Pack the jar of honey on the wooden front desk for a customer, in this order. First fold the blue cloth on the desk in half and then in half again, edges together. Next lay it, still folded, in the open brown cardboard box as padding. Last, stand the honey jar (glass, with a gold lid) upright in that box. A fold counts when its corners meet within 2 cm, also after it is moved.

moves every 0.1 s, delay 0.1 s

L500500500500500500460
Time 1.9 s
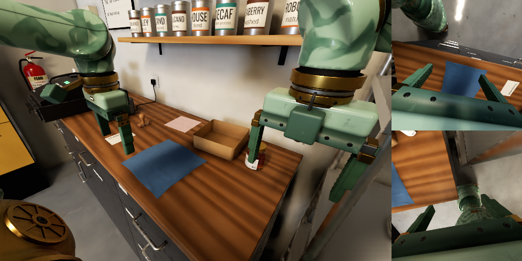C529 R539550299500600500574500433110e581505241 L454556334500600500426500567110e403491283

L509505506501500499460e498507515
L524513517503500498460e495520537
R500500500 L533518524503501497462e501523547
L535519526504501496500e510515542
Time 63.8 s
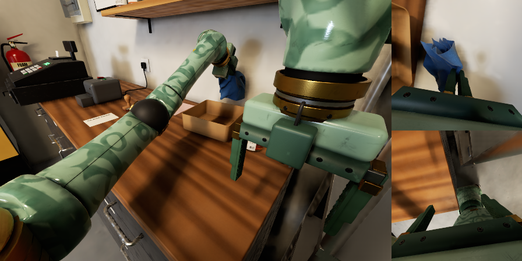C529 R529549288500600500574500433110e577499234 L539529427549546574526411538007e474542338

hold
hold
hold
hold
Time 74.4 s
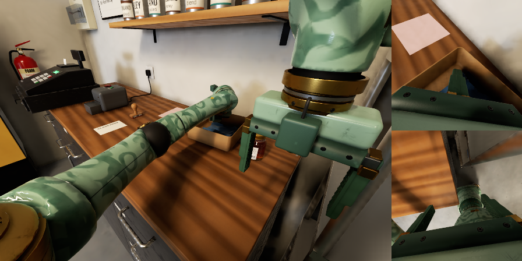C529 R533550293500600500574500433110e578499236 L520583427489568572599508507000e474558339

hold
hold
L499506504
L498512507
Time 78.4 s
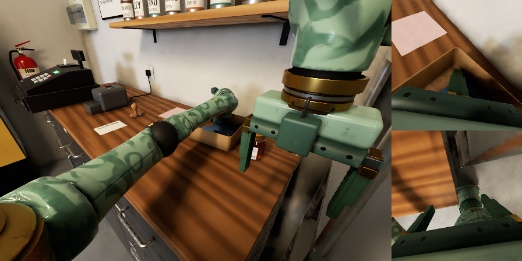C529 R533549293500600501574500433110e578499236 L522587431489568572599508507000e479556338

L500505501
L500503499
L501501498
L502500498
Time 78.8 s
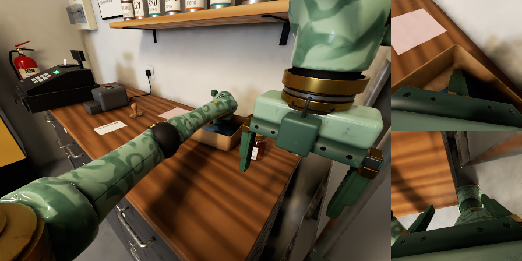C529 R533549293500600501574500433110e578499236 L522589432489568572599508507000e480557337

L504500498
L504500498
L504500497
L504500497
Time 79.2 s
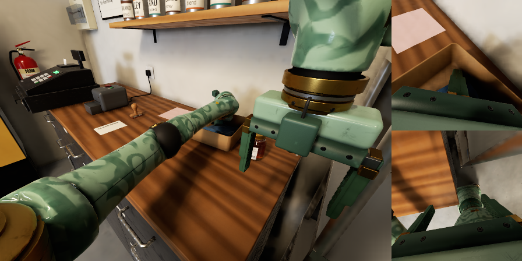C529 R533549293500600501574500433110e578499236 L523589431489568572599508507000e481557337

hold
L501498499
L500492499
L500485497
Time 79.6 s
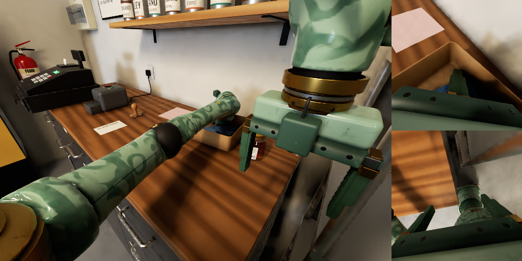C529 R533549293500600500574500433110e578499236 L524589431489568572599508507000e482556337

L502483490500502498500
L503484483500504497540
L503486479499506497540
L503488477499506496540
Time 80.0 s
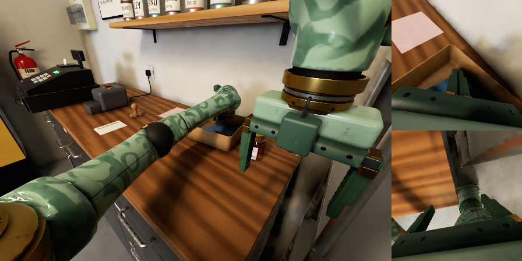C529 R533549293500600501574500433110e578499236 L525582425495568573600505503018e476557339

L503489476499506496537
L503491477498506497500
L501495485499504498500
L500498495
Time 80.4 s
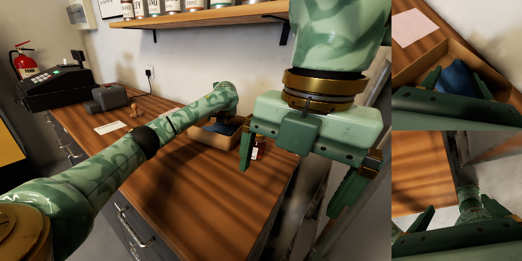C529 R533549293500600500574500433110e578499236 L526577416505570572600500494070e466561340

hold
hold
L495504512500496503460
L491509524501491505460
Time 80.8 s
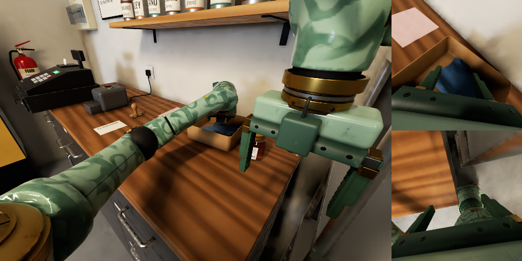C529 R533549293500600501574500433110e578499236 L526578416504569572600500494070e465561341

L491512527501491505460
L492512525502492505470
L494512519
L496513512
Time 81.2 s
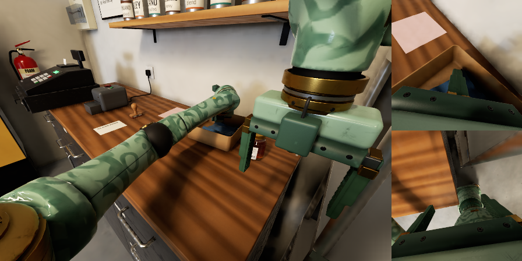C529 R533549293500600501574500433110e578499236 L523583427490568572599508507000e475558339

L498512506
L499510502
L500506500
L500503500
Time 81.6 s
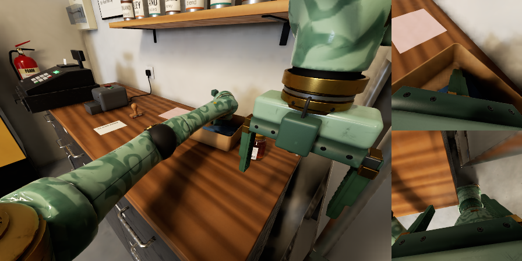C529 R533549293500600501574500433110e578499236 L522589430490568573599508507000e478558338

L501501501
L503500502
L503499502
L503499502
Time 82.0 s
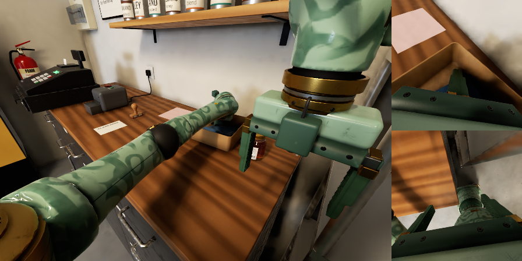C529 R533549293500600501574500433110e578499236 L523589431490568573599508507000e480558337

L503499502
L503499502
L502499501
L501497500
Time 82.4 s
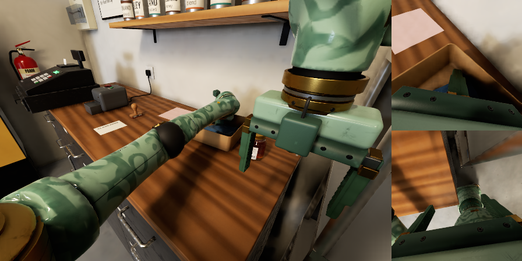C529 R533549293500600501574500433110e578499236 L524589432490568573599508507000e483556336

L500491499
L500485496
L502484488499502499500
L503485481499504497540
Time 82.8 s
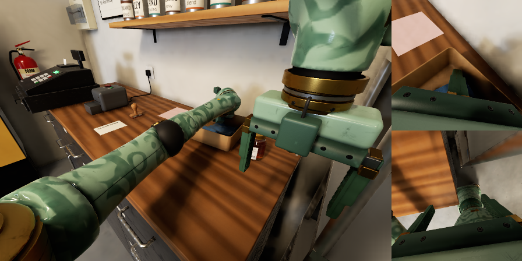C529 R533549293500600501574500433110e578499236 L525585431490568573600507506000e483555337

L503487477499505496540e468509508
L503488475499506496540
L503490474499506497540
L502491475499506497500
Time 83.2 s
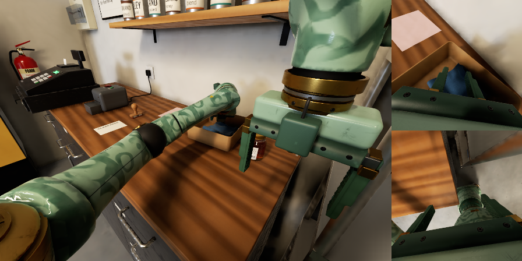C529 R533550293500600500574500433110e578499236 L526579420500569572600502498054e470559340

L501494485
L500499494499501499500
L500500499
hold
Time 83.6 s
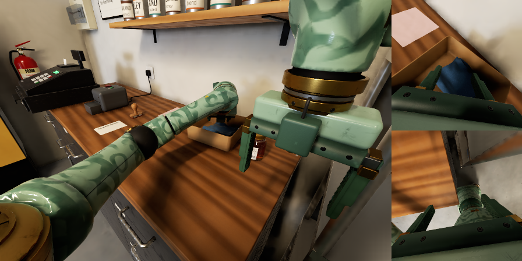C529 R533550293500600500574500433110e578499236 L527578415505570572600500494070e465561341

L500496498500501500540
L505481489499503500500
L509465480498505501500
L511458476497507501500
